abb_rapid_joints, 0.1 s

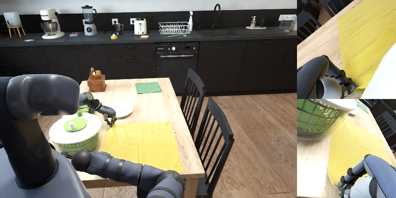R joints 63 -15 -96 106 -157 100 -90, 309 215 780, 7 3 -100, 91 40 7, 0, tips 15 37 124, 24 46 124, 6 46 124, -10 43 58, -22 41 52. L joints 74 72 -91 74 120 -43 -49, 565 473 765, 3 -2 -100, -83 56 -3, 0, tips 15 -44 124, 24 -47 125, 6 -48 125, -10 -41 57, -22 -41 51. Torso joints 577. Camera -8 -354 1488, 65 58 -49, 66 -75 -1
T_ROB_R: MoveAbsJ [62.7,-14.8,-96.2,106.1,-156.8,100.5,-90.3], vmax, fine, tool0;
T_ROB_R: g_MoveTo 0.0;
T_ROB_R: Set_thumb [14.8,36.9,124.3];
T_ROB_R: Set_index [24.0,46.5,124.3];
T_ROB_R: Set_middle [6.3,46.4,124.4];
T_ROB_R: Set_ring [-9.8,42.6,57.9];
T_ROB_R: Set_little [-22.1,41.4,52.1];
T_ROB_L: MoveAbsJ [74.4,72.4,-91.1,73.6,119.5,-43.1,-48.9], vmax, fine, tool0;
T_ROB_L: g_MoveTo 0.0;
T_ROB_L: Set_thumb [14.6,-44.2,124.0];
T_ROB_L: Set_index [24.2,-47.0,124.7];
T_ROB_L: Set_middle [5.6,-48.4,125.0];
T_ROB_L: Set_ring [-10.1,-41.1,56.8];
T_ROB_L: Set_little [-21.6,-41.3,51.4];
Set_torso [577.4];

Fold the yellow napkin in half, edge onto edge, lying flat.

T_ROB_R: Set_thumb [15.4,42.1,122.0];
T_ROB_R: Set_index [22.5,43.0,122.7];
T_ROB_R: Set_middle [6.0,45.2,123.6];
T_ROB_R: Set_ring [-9.9,42.0,57.1];
T_ROB_R: Set_little [-21.8,41.5,52.1];
T_ROB_L: MoveAbsJ [74.6,72.4,-91.1,73.6,119.4,-43.2,-48.6], vmax, fine, tool0;
T_ROB_L: Set_thumb [16.1,-58.2,118.5];
T_ROB_L: Set_index [21.8,-42.6,122.8];
T_ROB_L: Set_middle [5.6,-42.4,121.6];
T_ROB_L: Set_ring [-10.3,-42.3,56.1];
T_ROB_L: Set_little [-21.3,-41.3,51.2];
